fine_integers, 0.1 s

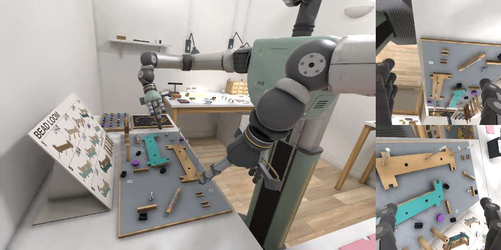R 488 -245 166, -10 65 -75, 28 74 61, 126, tips 0 -76 145, 23 102 129, 0 74 147, -23 102 129. L 429 174 169, -5 -41 -91, 99 -12 0, 126, tips 0 76 145, 23 -74 147, 0 -74 147, -23 -74 147. Camera 720 466 456, -43 -82 -37, -90 43 9
48796,-24510,16622,-3426,-27516,-10067,12610,0,-7555,14499,2303,10212,12904,0,7364,14674,-2303,10213,12904,42900,17384,16912,21157,18762,-4505,12610,0,7574,14486,2303,-7408,14653,0,-7408,14653,-2303,-7408,14653

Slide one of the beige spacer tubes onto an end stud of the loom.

50254,-20985,16280,-2638,-27752,-8960,12610,0,-7528,14510,2303,10220,12896,0,7360,14675,-2303,10220,12896,42882,17386,16898,21149,18752,-4508,12610,0,7575,14485,2303,-7409,14653,0,-7409,14653,-2303,-7409,14653
